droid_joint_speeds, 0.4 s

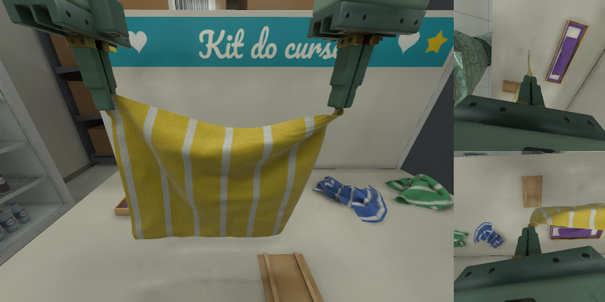R joints 161 26 -99 73 -116 158 -26, 475 -162 1201, 0 0 -100, -20 98 0, 2. L joints 168 26 -112 75 -98 145 -99, 476 172 1198, 0 0 -100, 100 1 0, 2. Torso joints 157. Base. Head 0 24. Camera 247 0 1221, 91 0 -41, 0 -100 0

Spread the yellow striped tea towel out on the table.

[-0.02, 0.02, 0.02, 0.02, 0.00, -0.02, 0.71, 1.00, -0.02, 0.01, 0.01, 0.02, 0.00, -0.03, 0.03, 1.00, 0.000, 0.000, 0.000, 0.000, 0.00, 0.00]
